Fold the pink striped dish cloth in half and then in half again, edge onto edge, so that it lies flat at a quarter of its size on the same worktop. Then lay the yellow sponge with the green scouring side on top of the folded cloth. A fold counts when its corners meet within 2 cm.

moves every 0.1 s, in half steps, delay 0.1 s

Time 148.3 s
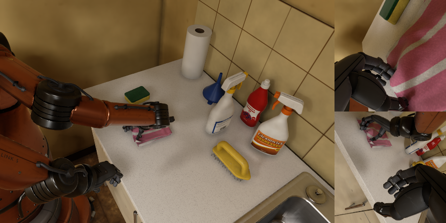C547 R471658324500600500564500577027t513519605i518559605m503559605r489559602e413551291 L483690394486599492565503424042t510490604i517435606m504435605r490439602e444609348

Lt503498501
L496512502498500499500r500501500
L496512502494500495500e497502495
L496512502494500495500
L497512500
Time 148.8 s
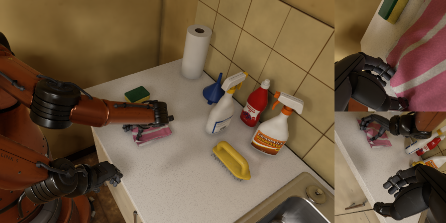C547 R471658324500600500564500577027t513519605i518559605m503559605r489559602e413551291 L483690394489599490565499424042t510490605i517435605m504435606r490440602e444608347

Lm500501500
Lt502498500
hold
hold
L501512496r500501500
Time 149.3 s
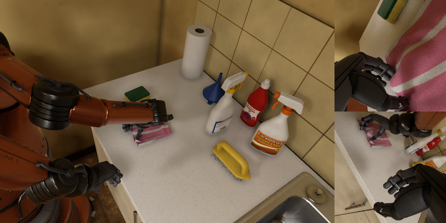C547 R471658324500600500564500577027t513519605i518559605m503559605r489559602e413551291 L483690394489599490564499424041t511489605i517436605m504436606r490440602e444608347

L504514493499502502500t502498500
L505514491499506502500t502501500i500497500m500496500r500496500
L505514488497508500500t502508500i501492500m500490500r500487501
Lt502513500i501489500m500486500r500485501
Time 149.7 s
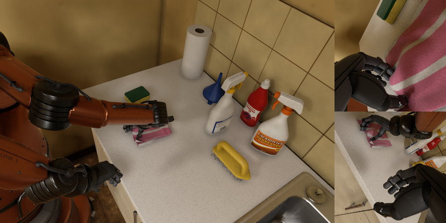C547 R471658324500600500564500577027t513519605i518559605m503559605r489559602e413551291 L484690393488599490562499421044t511488604i517430605m504432606r490436603e443608347

Lt501514500i501490500m500489500r500486500
Lt502512500i501491500r500490499
Lt502509500i501492500
Lt502508499
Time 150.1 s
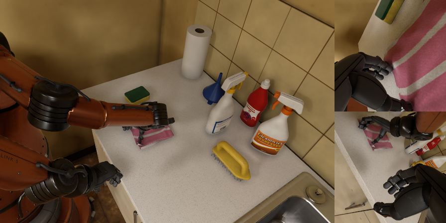C547 R471658324500600500564500577027t513519605i518559605m503559605r489559602e413551291 L484690392488599490561499421063t512499605i517424606m504422606r490421603e443608346

Li502492499
Li502491499
hold
Li502493499
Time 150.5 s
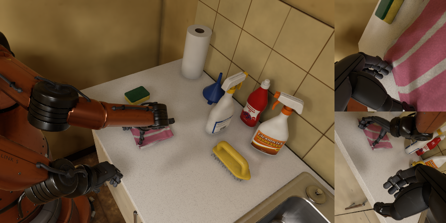C547 R471658324500600500564500577027t513519605i518559605m503559605r489559602e413551291 L484690392488599490561500421070t513504604i517420606m504422606r490420602e443609346

Lt501501500
Lt500494501i501500500m500501500r500505500
Lt500488502i500504501m500503500
L499508502t500484501i500507501m500504500
L497500500500500500500t501487501
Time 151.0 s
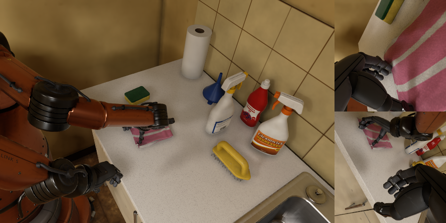C547 R471658324500600500564500577027t513519605i518559605m503559605r489559602e413551291 L484690392488599490561499421065t512499605i517420606m504423606r490425602e443609346

L500490497r500501500
L504476495501500498500t501496500m500502500r500503500
L508466491503500497500t500500499i501501499r500504500
L510466488504500495500t500512499i501495499m500495500r500494500
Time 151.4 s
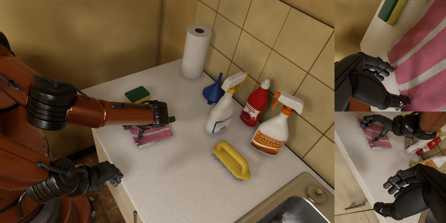C547 R471658324500600500564500577027t513519605i518559605m503559605r489559602e413551291 L485687392489599491561500421050t513489605i517426606m504426606r490427602e443607346

L509476489t500512499r500493500
hold
L501498498
hold
